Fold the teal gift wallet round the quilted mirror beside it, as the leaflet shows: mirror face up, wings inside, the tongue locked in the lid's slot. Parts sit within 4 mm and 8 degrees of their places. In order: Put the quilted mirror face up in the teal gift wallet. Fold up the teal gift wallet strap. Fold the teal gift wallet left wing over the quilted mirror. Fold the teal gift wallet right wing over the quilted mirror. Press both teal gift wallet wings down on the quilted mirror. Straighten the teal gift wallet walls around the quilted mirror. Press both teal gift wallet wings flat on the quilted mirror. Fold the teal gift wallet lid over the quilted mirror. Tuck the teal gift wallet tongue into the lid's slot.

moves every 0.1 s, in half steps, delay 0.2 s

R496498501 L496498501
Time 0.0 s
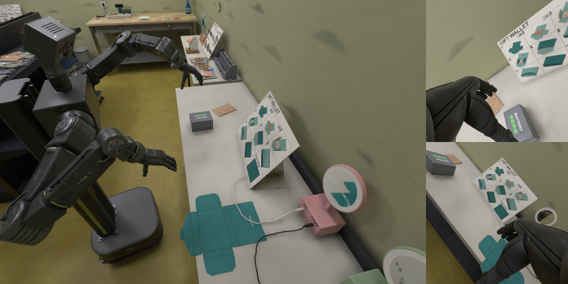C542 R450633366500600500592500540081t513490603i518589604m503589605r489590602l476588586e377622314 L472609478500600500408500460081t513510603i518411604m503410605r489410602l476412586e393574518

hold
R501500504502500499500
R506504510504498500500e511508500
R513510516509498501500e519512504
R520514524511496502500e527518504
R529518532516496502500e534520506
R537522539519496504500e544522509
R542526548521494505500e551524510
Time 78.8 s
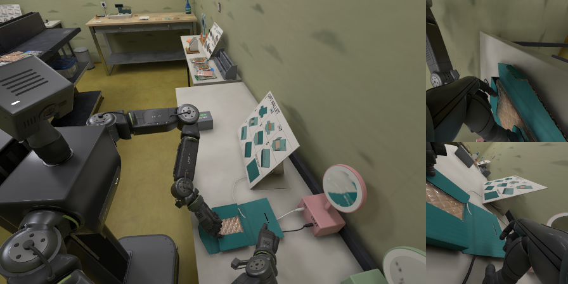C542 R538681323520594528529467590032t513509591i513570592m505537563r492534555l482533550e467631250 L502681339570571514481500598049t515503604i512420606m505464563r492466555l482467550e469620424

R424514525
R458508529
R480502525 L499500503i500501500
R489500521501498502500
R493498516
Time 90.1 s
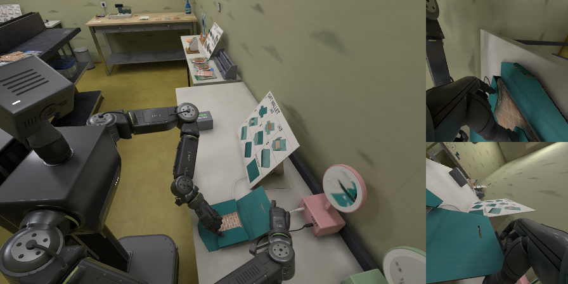C542 R549666340525583550506447585032t512509591i513570592m505537563r492534555l482533550e473634264 L502681341569571515479500598053t516503604i513412604m505464563r492466555l482467550e469620426

R391488484470484516500e482450436
R392508488466482517500t503500499i500498501e488450453 Li501499499
R408524495462480517500t505500499m500500502 Li503499499
R428536502460480518500t504500499 Li502498499
R445544506458478514500 Lt498502501
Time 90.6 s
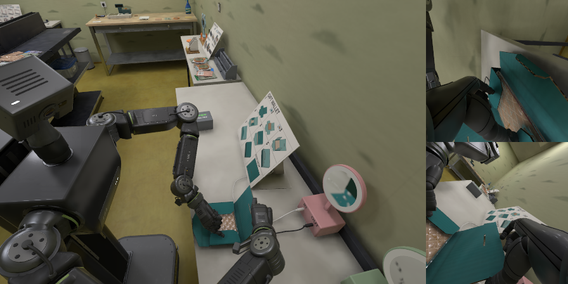C542 R530662336514592537500462593033t512509591i513570591m505537562r492534555l482533550e469626251 L502681341569571514479501598053t516503604i512412604m505464563r492466555l482467550e469620427

R456548508459478510500 Lt497503501
R464548507460476507500i500501500 Lt497503500i500497498
R472544506464478506500t500500499 Li499500500
R477538507470482505500m500499501 L494496500
R483528507480486503500 L489494500
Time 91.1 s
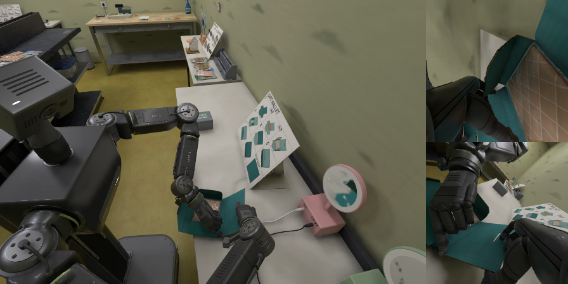C542 R520671336503599513488488598032t513509591i513569592m505537562r492534555l482533550e473622257 L502681341569571515479500598055t513506605i514413605m505464563r492466555l482467550e469620426

R485522506t501500499 L477490496501498502500i498500500e504490494
R486522503 L461486494500498506500
R490524502 L436480490499498513500i499501500
R491524499i500499501 L412476489496500523500
R494526500i500499501 L412476506490500523500
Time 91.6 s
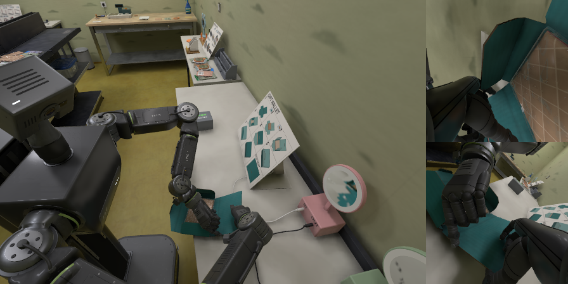C542 R517676337500600503480497598032t513509591i513570591m505536563r492534555l482533550e474622260 L498679340568572515479500598056t512507604i512413605m505464563r492466555l482467550e469618426

R496528500t500499500 L435480536481500518500e469498564
R499530503t499499500 L468490566475502512500e442506600
R500530504497496499500 L500498584470502505500e422510620
R498526507t498500499 L526508584469502503500e416514614
Rt498501499i500498502 L547514576468500502500i501502501e419518596
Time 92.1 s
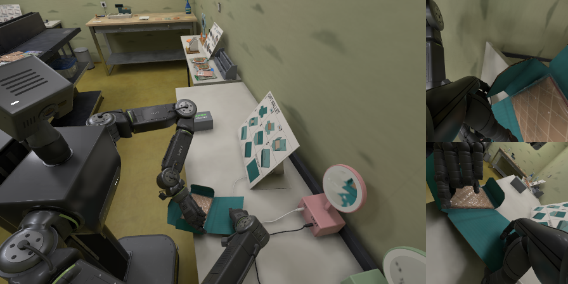C542 R516681337500600503480497598033t514508591i513570591m505536563r492534555l482533550e474625261 L486676344559580507479507597055t512507604i512414605m506463563r492466555l482467550e463618438

Rt497501499 L561520564468500502500
Rt497502499 L571524550468500500500
L562524538472502500500
Rt497502499 L541516523
Ri500498503
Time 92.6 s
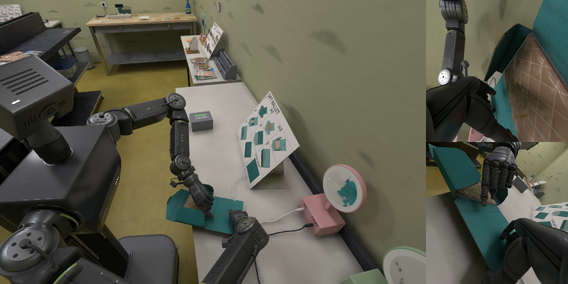C542 R516684338500600504479496598033t514508591i513570591m505536563r492534555l482533550e474626261 L496679357558581489479528594055t512507604i513415605m505464563r492466555l482467550e449623452

Rt497502499 L506502504
hold
Rt496502498 Li500499500
hold
R497504499503498501500i500497503 L500500500
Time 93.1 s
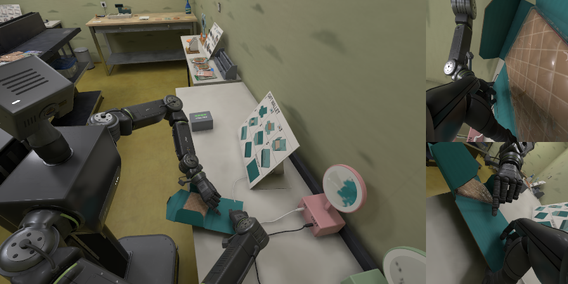C542 R516684338500600504479496598033t513508592i513571591m505536563r492534555l482533550e474626261 L500680359558580484479533592055t512507604i513415605m505464563r492466555l482467550e447625453

R497506499514498503500 L502502499
R497508497526498507500 L504504499
R498510494535498508500 L504506499
R499508492540498508500i500497500e481544490 L501508497
R499508492542498508500 L499510498
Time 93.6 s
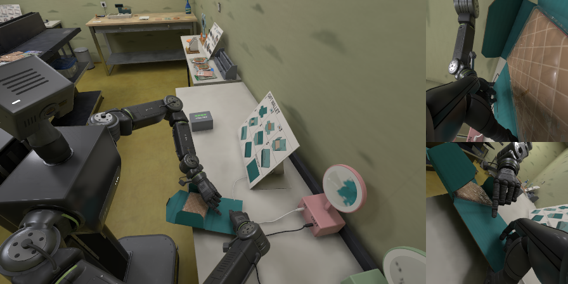C542 R516684338497599514479486597031t511510591i512570593m505536563r492534555l482533550e473629260 L501681359558580484479533592055t512507604i513415605m505464563r492466555l482467550e448625453

R500506494537500507500t501499500
Rt502498500i500501498
R503500486516502502500t503498500i500502498 L501506502t503500501
R509496467511506502500
R517486450507514502500t502499500 L503504501502498506500t504500501
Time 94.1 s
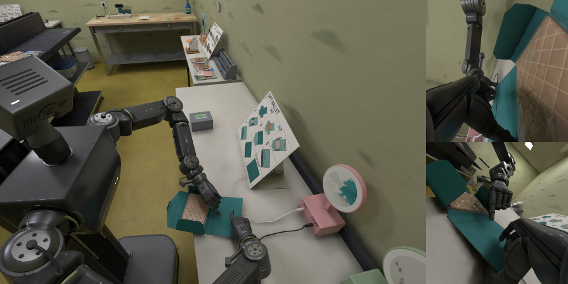C542 R516686337492593536480463591030t511510591i513568592m505536563r492534555l482533550e469638258 L501682358558580484479533592055t510507604i513415605m505464563r492466555l482467550e448626452

R530472445501524502500 L506506498508496516500
R543460449494532500500 L507506497512492525500t505501500
R553452454489536500500 L509508496517492532500
R561448457485538499500t499500500e504452477 L510508498518490536500t506500500
R564448465485538499500e510450487 L510510498520490535500
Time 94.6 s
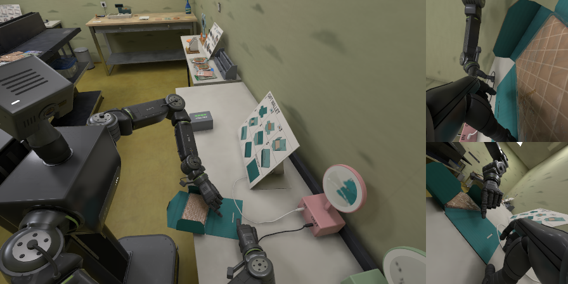C542 R523681328497592538494462592032t513509591i513570591m505536563r492534555l482533550e466636252 L502683358549586491474525593055t510507604i513415605m505464563r492466555l482467550e453620449

R556456472487532499500 L508510499520490535500
R536472482 L508512499520490535500t508500501
R516484492 L506508500516490530500
L504506500510492520500
L501502502t508500500
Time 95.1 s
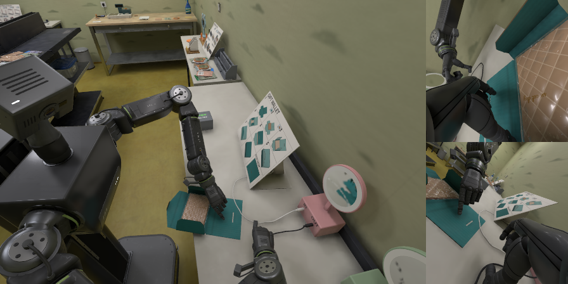C542 R533673322504595531512469594032t512509591i513570591m505536563r492534555l482533550e468629250 L503685358528596505464505593055t511507604i513415605m505464563r492466555l482467550e463603437

hold
hold
R498500501500502500500 Lt504499500
R498500501
Lt502499500
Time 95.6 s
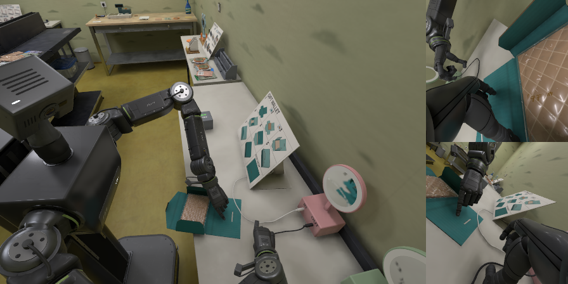C542 R533673322504595531512469594032t512509591i513570591m505536563r492534555l482533550e468628250 L503686359523597508462501593056t515508604i513415605m505464563r492466555l482467550e464600434

Lt502498500
L504500499t501497501
L514500499498496501500
L531500497497494499500t500496501e511494479
L543500496499490498500t499495501e514492471
L556500495499488498500t498494501e516494468
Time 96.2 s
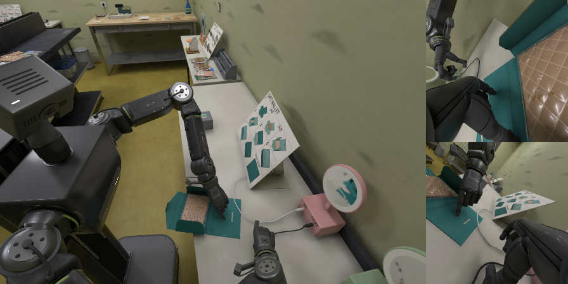C542 R533673322504595531513469594032t512509591i513570591m505536563r492534555l482533550e467628250 L504686359522597508461501592057t517508604i513415605m505464563r492466555l482467550e465599433

L567498496499488498500t497495501e516508470
L574498497497486499500t497495501e515514473
L577498498497486499500t497496501e516524475
L577500498499484498500t498497500e515524473
L574500497499484498500t498497500e515528473
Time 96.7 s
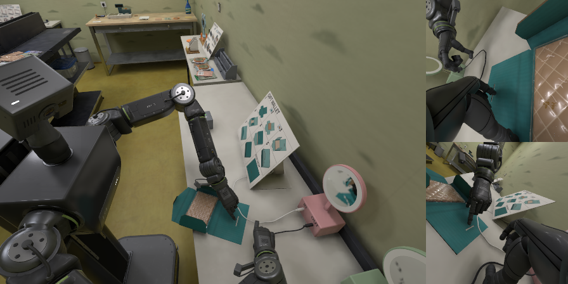C542 R533673322504595531513469594032t512509591i513570591m505536563r492534555l482533550e467629250 L514686358522597510455501589053t514505604i513415605m505464563r492466555l482467550e468599428

L571500496499484496500t498497500e515534473
L563500497499486498500e513538478
L555500498499488498500e510534481
L544500498499490498500
L534500500
